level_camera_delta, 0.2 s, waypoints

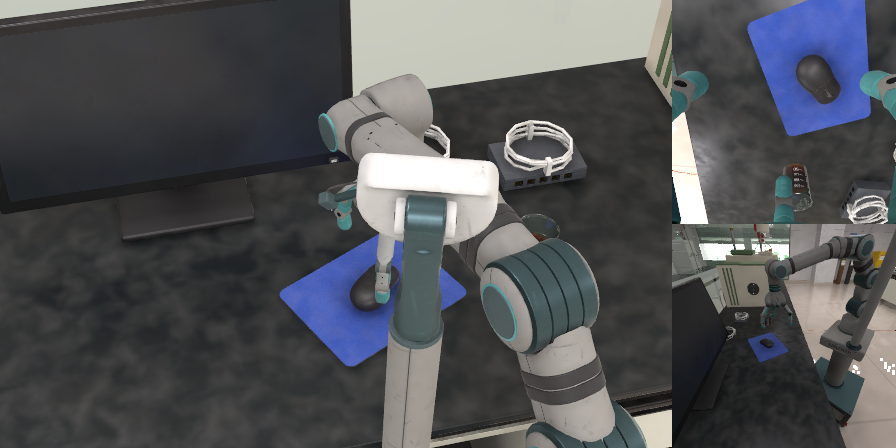R 86 1275 1159, 0 100 0, 17 0 99, 162, tips 0 -90 179, 79 45 179, -79 46 178. Camera 2312, 0 73 69, 100 0 0

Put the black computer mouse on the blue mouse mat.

done
